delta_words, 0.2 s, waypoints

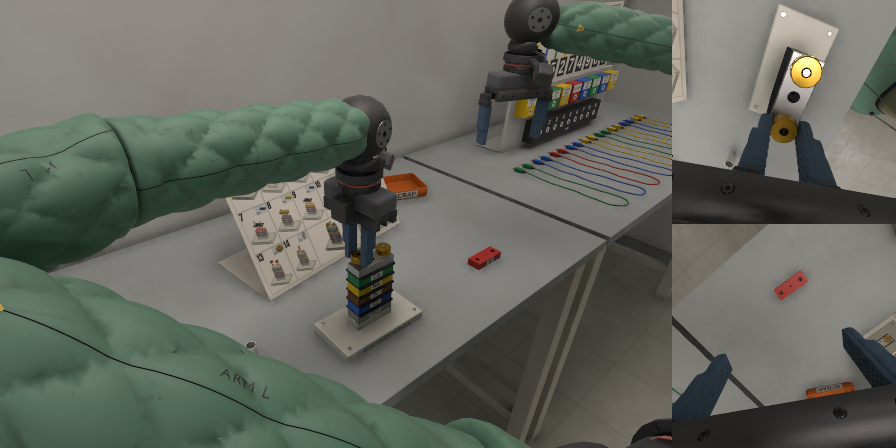R 337 279 815, 0 100 0, -96 0 -26, 110. L 31 391 571, 0 100 0, 69 0 -72, 24. Camera 561, -1 51 86, 100 2 0

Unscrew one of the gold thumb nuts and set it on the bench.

R right 0 tipaway 0 L left 1 up 13 near 1 cw 9 close 24
